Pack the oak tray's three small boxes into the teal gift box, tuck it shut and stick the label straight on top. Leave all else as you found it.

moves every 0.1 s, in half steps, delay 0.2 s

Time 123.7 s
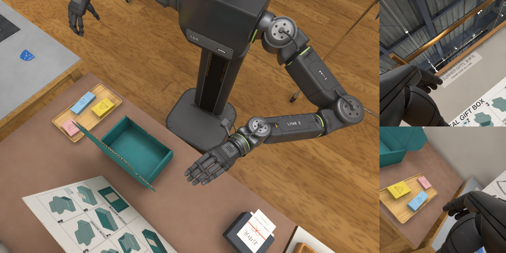C565 R411654426501600500449500414081t513490603i518589604m503589605r489590602l476588586e447643508 L505638283431550448540587530081t513510603i518411604m503410605r490410602l476412586e621643328

hold
hold
hold
hold
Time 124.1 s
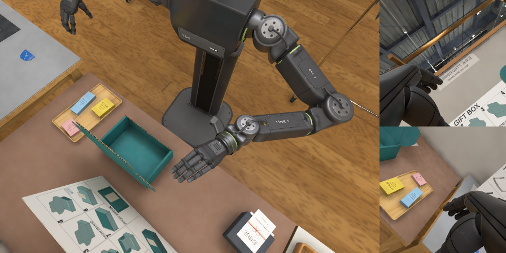C565 R409653426500600500449500414081t513490603i518589604m503589605r489590602l476588586e444643509 L504638283430550448540587530081t513510603i518411604m503410605r489410602l476412586e617643329

hold
hold
hold
hold
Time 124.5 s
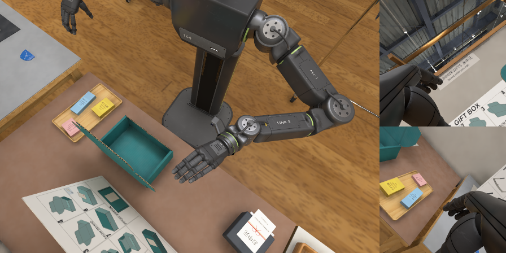C565 R409653426500600500449500414081t513490603i518589604m503589605r489590602l476588586e444643509 L503638283430550448540587530081t513510603i518411604m503410605r490410602l476412586e617643329

hold
hold
hold
hold
hold
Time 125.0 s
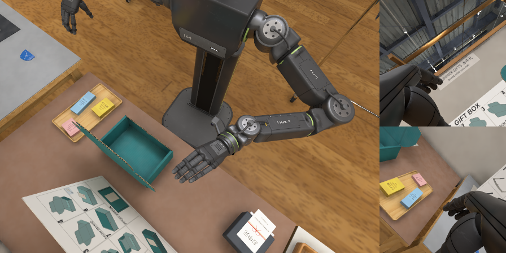C565 R409653426500600500449500414081t513490603i518589604m503589605r489590602l476588586e444643509 L503638283430550448540587530081t513510603i518411604m503410605r490410602l476412586e617643329

E505512
E514536
E525563
E529575
E525565
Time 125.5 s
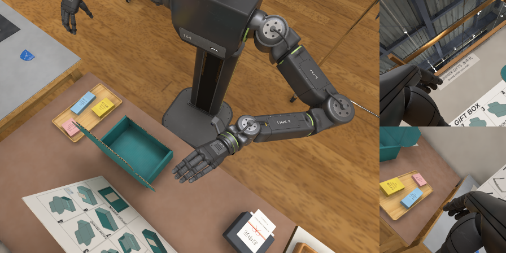C565 R409653426500600500449500414081t513490603i518589604m503589605r489590602l476588586e444643509 L504638283430550448540587530081t513510603i518411604m503410605r490410602l476412586e617643329

hold
hold
hold
hold
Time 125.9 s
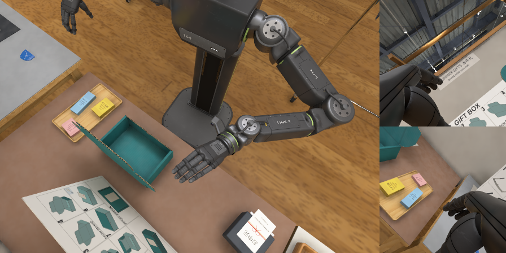C565 R409653426500600500449500414081t513490603i518589604m503589605r489590602l476588586e444643509 L504638283430550448540587530081t513510603i518411604m503410605r490410602l476412586e617643329

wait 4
R501502499499498499500
R502506493497496497500e495508494
R503512486496490496500e492518491
R505520476493486493500e486526483
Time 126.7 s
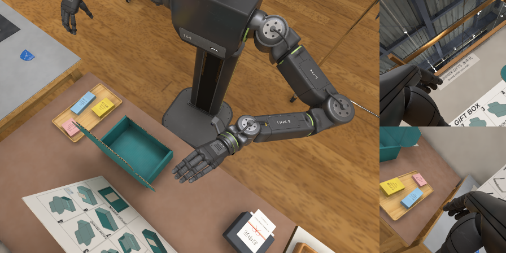C565 R409654426501600499450500414081t513490603i518589604m503589605r489590602l476588586e444643509 L504638283430550448540587530081t513510603i518411604m503410605r490410602l476412586e617643329

R508526468490480490500e483534475
R512532457489476488500e478540471
R513536447488470487500e473544465
R517540436486464485500e468546456
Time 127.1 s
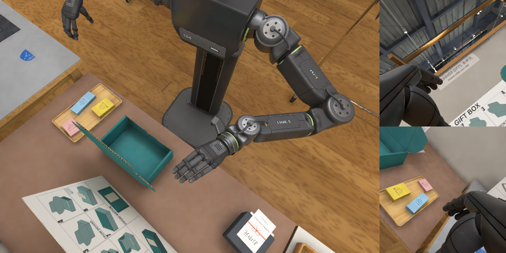C565 R410658420507600495460499409081t513490603i518589604m503589605r489590602l476588586e441648506 L504638283430550448540587530081t513510603i518411604m503410605r490410602l476412586e617643329

R523540424484460485500e464548449
R529542416482456487500e461548441
R535540408483452488500e457546433
R540540402483448491500e453540426
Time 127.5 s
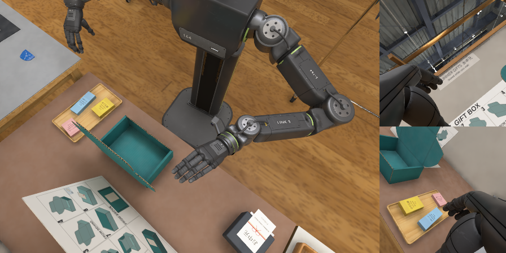C565 R413664409516598491477494403081t513490603i518589604m503590605r489590602l476588586e435655498 L504638283430550448540587530081t513510603i518411604m503410605r490410602l476412586e617643329

R545538398483446494500e451532420
R548536398485444498500e451524418
R550534401486444499500e451516415
R550534407487444504500e452506416
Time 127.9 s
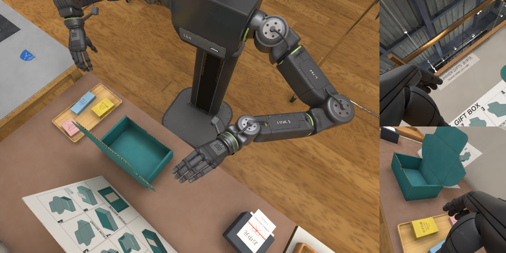C565 R421671391524596489510486401081t513490603i518589604m503590605r489590602l476588586e428660486 L504638283430550448540587530081t513510603i518411604m503410605r490410602l476412586e617643329

R547536413490446507500e454496418
R544536421490448510500e456486423
R537536431492452512500e459478426
R529538443495456515500e461470435
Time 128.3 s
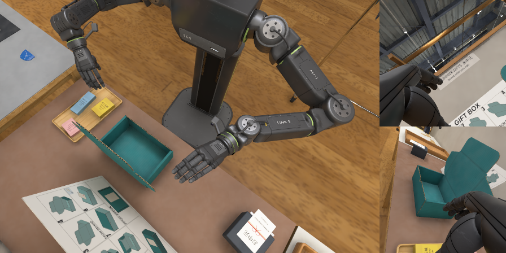C565 R427676379524597491535483408081t513490603i518589604m503590605r489590602l476588586e420660473 L504638283430550448540587530081t513510603i518411604m503410605r490410602l476412586e617643329

R517538454498460515500e465464442
R508538465499464517500e468458451
R498538474501470518500e472456458
R489536483501474518500e476456465
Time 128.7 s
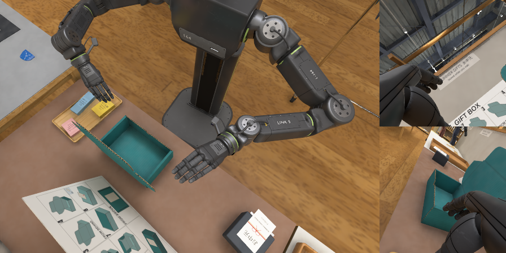C565 R431683371518598495557485419081t513490603i518589604m503590605r489590602l476588586e414655463 L504638283430550448540587530081t513510603i518411604m503410605r490410602l476412586e617642329

R482534489501478518500e480458472
R477530496502482517500e484460477
R473528500504486516500e486464483
R473524503502488514500e489468485
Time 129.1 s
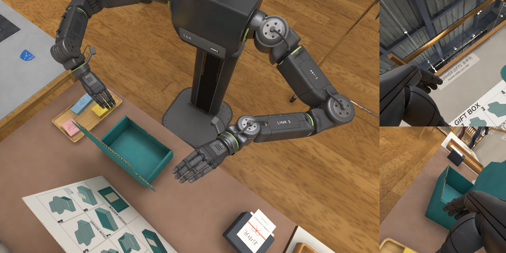C565 R428689368509600498569492428081t513490603i518589604m503590605r489590602l476588586e411648458 L504638283430550448540587530081t513510603i518411604m503410605r490410602l476412586e617643329

R476518506502490511500e492474491
R479514506501494510500e493476493
R484510506501496507500
hold
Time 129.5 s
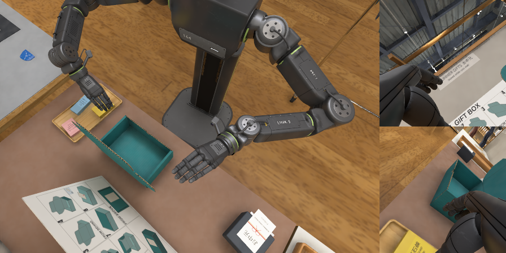C565 R423693369502600500573498432081t513490603i518589604m503590605r489590602l476588586e409644456 L504638283430550448540587530081t513510603i518411604m503410605r490410602l476412586e617643329

R496502504
hold
hold
hold
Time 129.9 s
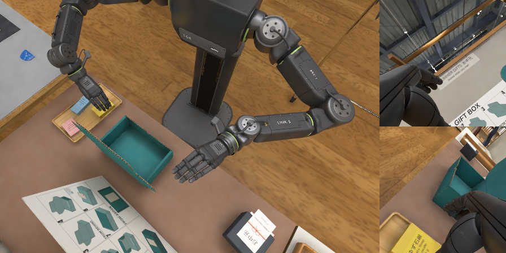C565 R422693369501600500574500432081t513490603i518589604m503590605r489590602l476588586e409643456 L504638283430550448540587530081t513510603i518411604m503410605r490410602l476412586e617643329

hold
hold
R503498503
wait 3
R497532506t500503501i500496501m500496500r500496500l500497502
R493562510500498503500t500504501i500495501m500495500r500495500
R493576510t500505501i500495501m500495500r500495500l500497502
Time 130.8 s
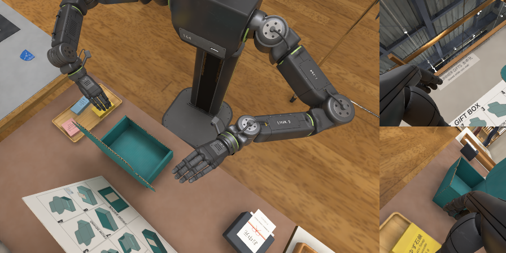C565 R422693369500600500574500432081t513490603i518589604m503589605r489590602l476588586e409643456 L504638283430550448540587530081t513510603i518411604m503410605r490410602l476412586e617643329

R494570508t500505500i500496500m500495500r500495500l500496502
R495556507t500511502i500494501m500497500
R500544506500500500500t500502500i500499500r500498500l500499500
R501530504m500499500l501500500
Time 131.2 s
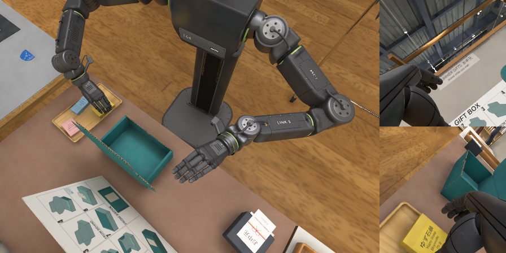C565 R421704370500600500574500433074t513496604i518582606m503583605r490583602l476583588e410646456 L504638283430550448540587530081t513510603i518411604m503410605r490410602l476412586e617643329

hold
Rl500499501
Rl500499500
hold
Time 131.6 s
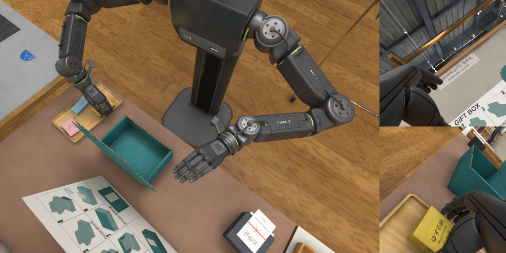C565 R421709371500600500574500433071t513497605i518581606m503582605r490582602l477582589e410648456 L504638283430550448540587530081t513510603i518411604m503410605r490410602l476412586e617643329

hold
Rt500505500i500496500m500495500r500495500l500498501
Rl500493503
Rt500505500i500496500m500495500r500495500l500487503
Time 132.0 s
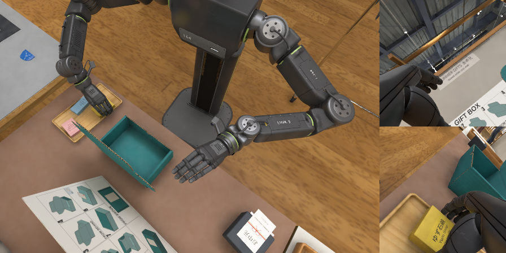C565 R421709371500600500574500433071t513497605i518581606m503581605r490582602l477582589e410648456 L504638283430550448540587530081t513510603i518411604m503410605r490410602l476412586e617643329

Rt500504500i500496500m500495500r500495500l500490502
Rt500504500i500496500m500495500r500495500l500494500
Rt500504500i500496500m500495500r500495500l500496500
Rt500504500i500496500m500495500r500495500l500495500
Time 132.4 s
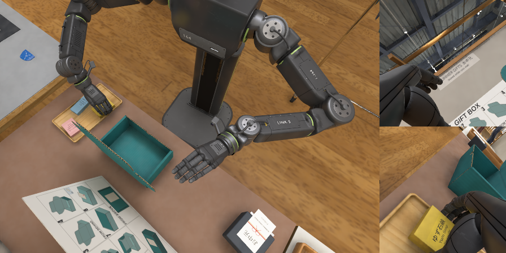C565 R421709371500600500574500433059t513504605i518576606m503575605r490575602l477569592e410648456 L504638283430550448540587530081t513510603i518411604m503410605r490410602l476412586e617643329

Rt500504500i500496500m500495500r500495500l500495500
Rt500499500i500496500m500501500r500499500l500495500
Ri500496500m500501500r500501500l500495500
Rt500505500i500499500m500499500r500499500l500504500
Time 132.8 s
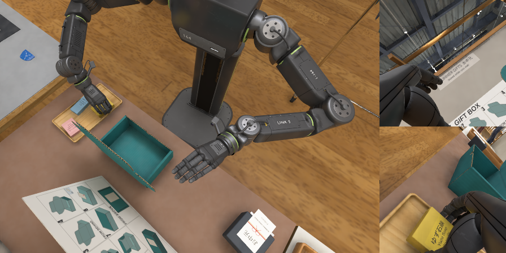C565 R421709371500600500574500433053t513506605i518571606m503570605r490570602l477564592e410648456 L504638283430550448540587530081t513510603i518411604m503410605r490410602l476412586e617643329

Rt500514499i500497499m500496499l500506500
Rt501521498i500493499m500494499r500498500
Ri500491499r500498500
Rt500520497i500489499m500492499r500497500l500499500
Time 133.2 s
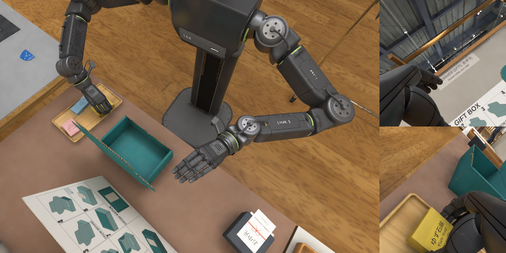C565 R421709371500600500574500433051t513507604i518571605m503571605r490570602l477566592e410648456 L504638283430550448540587530081t513510603i518411604m503410605r490410602l476412586e617643329

hold
Rt500519498
R501484501
R501458501
R509434492
R521420475
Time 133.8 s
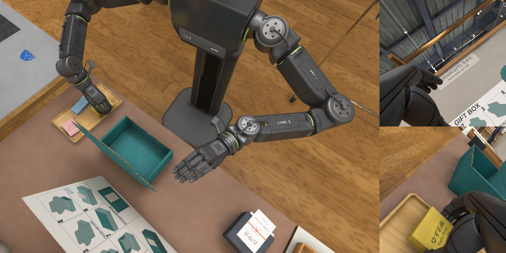C565 R421707371500600500574500433050t514507605i518570605m503570605r489570602l477566592e410647456 L504638283430550448540587530081t513510603i518411604m503410605r490410602l476412586e617643329

R540414452500498500500e492488459
R559416429e493494433
R574422409500496500500
R584432400
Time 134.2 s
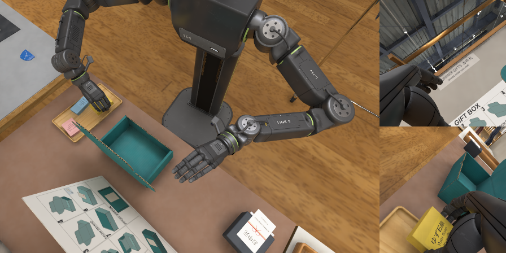C565 R424696366500600500575500433050t514507605i518570605m503570605r489570602l477566592e409645452 L504638283430550448540587530081t513510603i518411604m503410605r489410602l476412586e617643329

R590446394500496500500
R596464392
R597480390
R599492389497498500500e536512374
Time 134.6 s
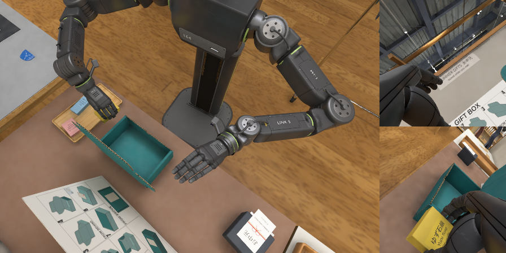C565 R437686350500600501576501435050t514507605i518570605m503570605r489570602l477566592e410646434 L504638283430550448540587530081t513510603i518411604m503410605r490410602l476412586e617642329

R600500388497496500500e546508373
R600504388
R600508388497496500500
R603508388499496501500
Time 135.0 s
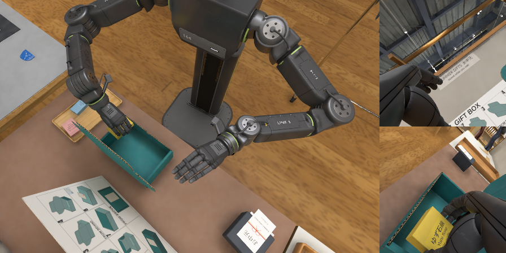C565 R453685332500600501577501436050t514507605i518570605m503570605r489570602l477566592e416648414 L504638283430550448540587530081t513510603i518411604m503410605r490410602l476412586e617642329

R587506408499496501500
R557504441t499520497
R528502474
hold
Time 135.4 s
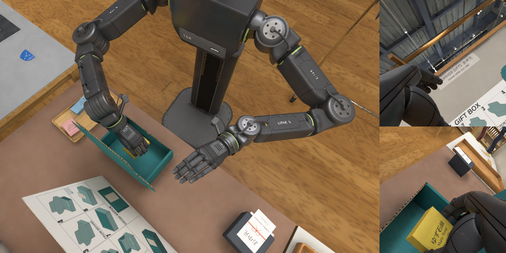C565 R468686315500600501578501438050t514507605i518570605m503570605r489570602l477566592e427649397 L504638283430550448540587530081t513510603i518411604m503410605r490410602l476412586e617642329

hold
hold
hold
hold
